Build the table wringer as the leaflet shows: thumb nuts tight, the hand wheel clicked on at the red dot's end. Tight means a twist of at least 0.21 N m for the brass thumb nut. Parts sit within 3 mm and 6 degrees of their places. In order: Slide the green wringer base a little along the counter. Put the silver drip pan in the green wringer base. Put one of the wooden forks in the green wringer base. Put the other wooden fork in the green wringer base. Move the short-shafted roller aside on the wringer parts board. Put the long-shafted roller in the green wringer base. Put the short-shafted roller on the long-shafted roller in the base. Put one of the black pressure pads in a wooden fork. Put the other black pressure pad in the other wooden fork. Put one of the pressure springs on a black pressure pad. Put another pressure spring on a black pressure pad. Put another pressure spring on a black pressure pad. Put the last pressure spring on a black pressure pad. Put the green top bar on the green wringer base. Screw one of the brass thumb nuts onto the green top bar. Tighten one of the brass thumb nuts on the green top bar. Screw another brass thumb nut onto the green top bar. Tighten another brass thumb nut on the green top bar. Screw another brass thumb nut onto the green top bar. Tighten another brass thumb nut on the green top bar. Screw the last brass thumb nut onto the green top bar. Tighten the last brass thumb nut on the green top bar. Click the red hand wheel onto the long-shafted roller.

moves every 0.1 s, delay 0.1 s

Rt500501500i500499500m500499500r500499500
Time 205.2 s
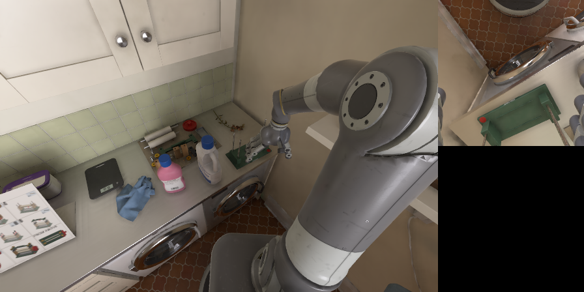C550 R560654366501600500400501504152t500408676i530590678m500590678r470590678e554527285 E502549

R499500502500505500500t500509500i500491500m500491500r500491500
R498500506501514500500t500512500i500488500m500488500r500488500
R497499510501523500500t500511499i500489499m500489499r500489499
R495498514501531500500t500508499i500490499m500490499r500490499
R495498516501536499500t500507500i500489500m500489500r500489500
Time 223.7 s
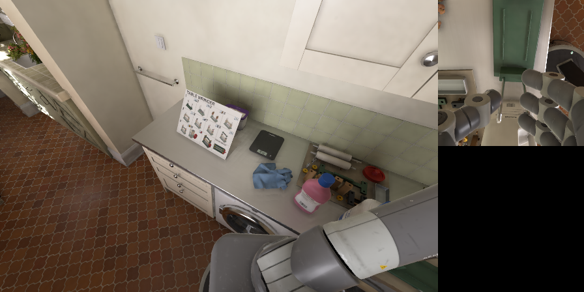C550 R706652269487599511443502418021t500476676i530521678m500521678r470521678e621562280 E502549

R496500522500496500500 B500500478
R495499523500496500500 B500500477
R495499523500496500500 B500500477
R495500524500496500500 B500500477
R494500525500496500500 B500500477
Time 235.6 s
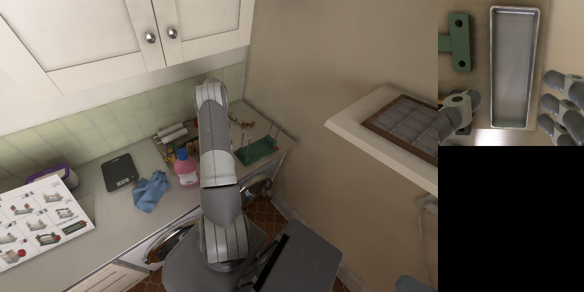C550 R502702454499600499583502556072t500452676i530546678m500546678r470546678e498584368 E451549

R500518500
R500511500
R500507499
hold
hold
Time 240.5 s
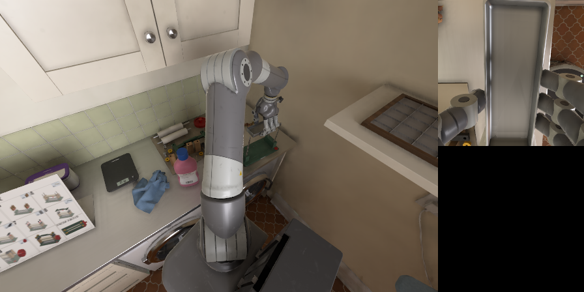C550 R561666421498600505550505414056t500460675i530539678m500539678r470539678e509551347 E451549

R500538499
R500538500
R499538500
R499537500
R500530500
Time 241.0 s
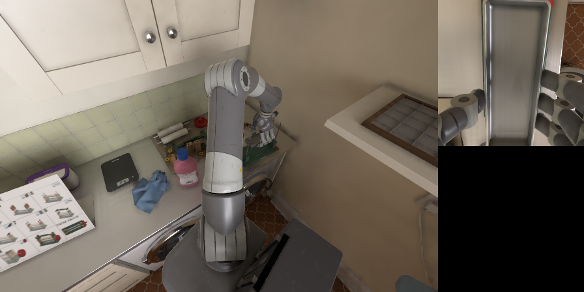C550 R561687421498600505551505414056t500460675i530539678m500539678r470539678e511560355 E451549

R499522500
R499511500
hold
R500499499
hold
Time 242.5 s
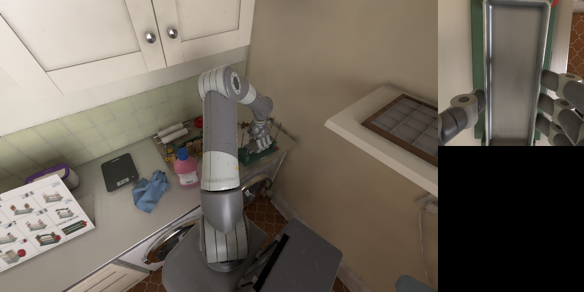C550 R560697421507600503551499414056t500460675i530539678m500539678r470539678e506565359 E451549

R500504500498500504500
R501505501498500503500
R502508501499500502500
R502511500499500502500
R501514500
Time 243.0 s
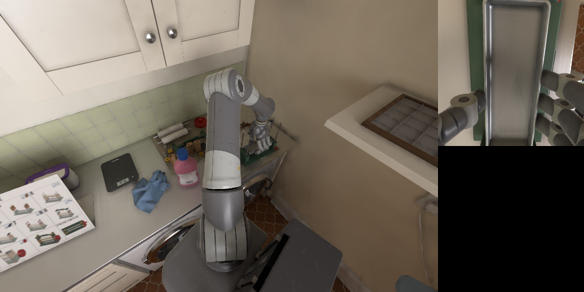C550 R561701421501600500551499414056t500460675i530539678m500539678r470539678e509569361 E451549

R500514501
R500512500
R500509499
R500506500
R500504500e504501500
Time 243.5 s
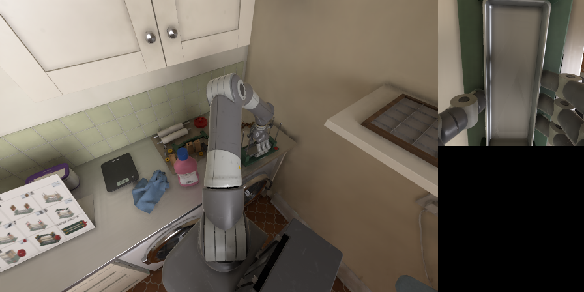C550 R561707421501600500551499414056t500460675i530539678m500539678r470539678e510573364 E451549

R500503500
hold
hold
hold
R499499499
R499499498
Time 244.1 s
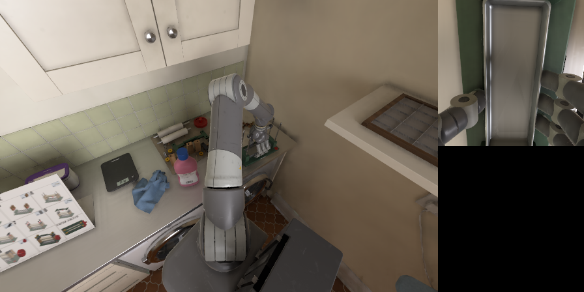C550 R561708421501600500551499414056t500460675i530539678m500539678r470539678e511573363 E451549

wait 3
R500500500t500516497i500491499m500491499r500491499
Rt500501500i500499500m500499500r500499500
Rt500498500i500501500m500501500r500501500
Rt500497500i500503500m500503500r500503500
Rt500497500i500504500m500504500r500504500
Rt500494500i500506500m500506500r500506500
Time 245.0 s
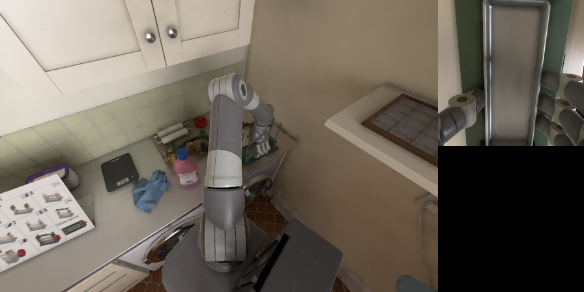C550 R560708421501600500551499414062t500457676i530542678m500542678r470542678e511573363 E451549

Rt500494500i500504500m500504500r500504500
hold
hold
hold
R500494500
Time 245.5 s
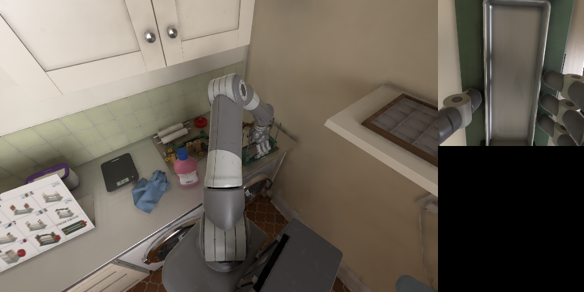C550 R560708421501600500551499414071t500452675i530546678m500546678r470546678e511573363 E451549

R499483500
R496471502500495501500
R489464505500486501500
R481465509499477501500
R473472511498469502500
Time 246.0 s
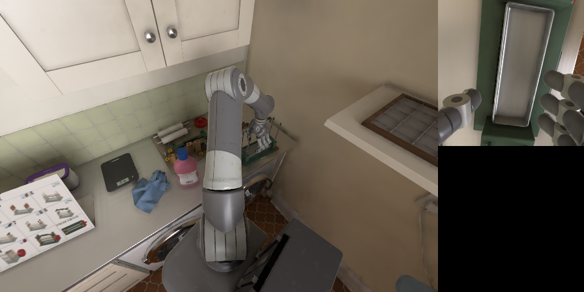C550 R556693423500600500567500426072t500451675i530546678m500546678r470546678e509564358 E451549

R469477511498464501500
R467482509498463501500
R464484507499463501500
R463487506499463500500
R463489503499463500500
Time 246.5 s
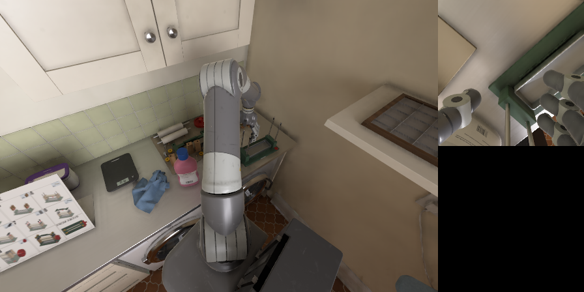C550 R537683427500600497599500488072t500451675i530546678m500546678r470546678e505557353 E451549

R461490501500463500500
R460491499500464500500
R458492498500464501500
R457494497500463501500e497489490
R458495496500463501500
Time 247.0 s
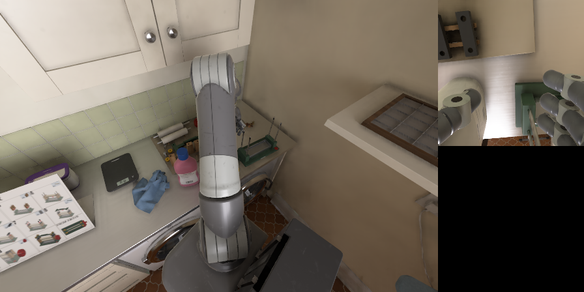C550 R515678426502600498582500557072t500451675i530546678m500546678r470546678e502551347 E451549

R457496496500464501500
R455497495500464501500
R454496494500464501500
R453497494500464501500
R453499494500463501500
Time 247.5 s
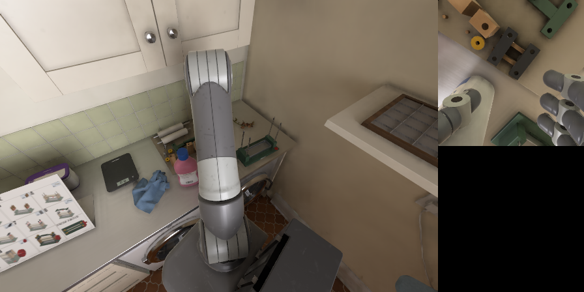C550 R490676423501600500525500597072t500451675i530546678m500546678r470546678e498548343 E451549

R453500494499463501500
R455504494499465501500
R459509494499468501500
R469514495499476501500
R484517498500489501500
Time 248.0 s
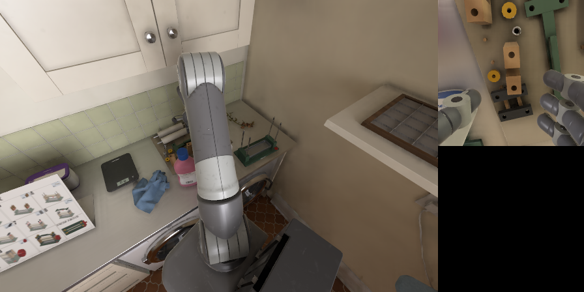C550 R468680420500600498464502593072t500451675i530546678m500546678r470546678e494551345 E451549

R495515500500497500500
hold
R500501500
hold
hold
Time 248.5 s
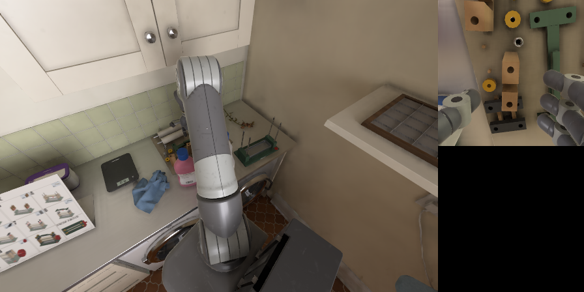C550 R466684420500600498461502592072t500451675i530546678m500546678r470546678e492553347 E451549

hold
hold
R500500500
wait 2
R500511500500499500500t500508501i500491500m500491500r500491500
R500521499500498500500t500512501i500488500m500488500r500488500
R500524499t500512500i500488500m500488500r500488500
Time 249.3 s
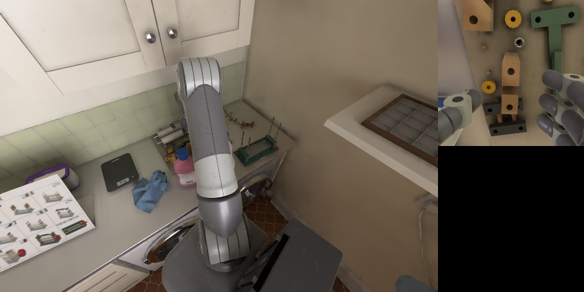C550 R466689420501600498460502592060t500457676i530540678m500540678r470540678e492555349 E451549

R500520499t500512500i500488500m500488500r500488500
R500513499t500504499i500497499m500497499r500497499
R500507500t500514496i500493498m500493498r500493498
R500503500t500502500i500499500m500499500r500499500
Rt500511497i500494499m500494499r500494499
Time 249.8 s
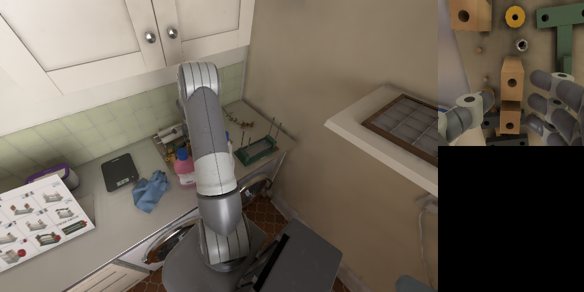C550 R466696420501600498460502591035t500471674i530529677m500529677r470529677e491558351 E451549

Rt500499502i500499501m500499501r500499501
Rt500507498i500496499m500496499r500496499
Rt500500502i500498501m500498501r500498501
Rt500509501i500490500m500490500r500490500
Ri500490501m500490501r500490501
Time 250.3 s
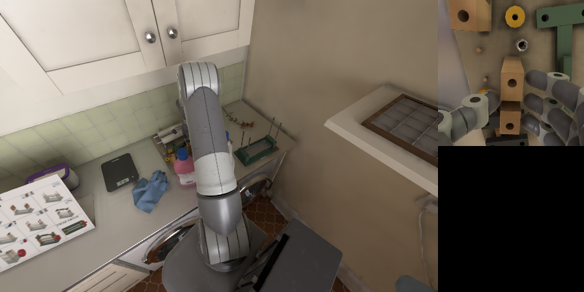C550 R466695420500600498460502591025t500475675i530524678m500524678r470524678e491558351 E451549

Rt500506498i500497499m500497499r500497499
Rt500516493i500493497m500494497r500493497
Rt500526487i500488494m500490495r500487494
Rt500526487i500486494m500488495r500485494
R500497500t500525488i500484494m500487496r500484494
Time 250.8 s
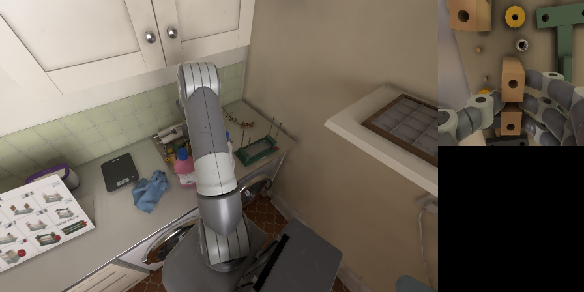C550 R466696420500600498460502591014t500481674i530520677m500518677r470521677e491558351 E451549

R500494500
R500489500
R500484500r500484494
R499478500e507490492
R499475500e507489491
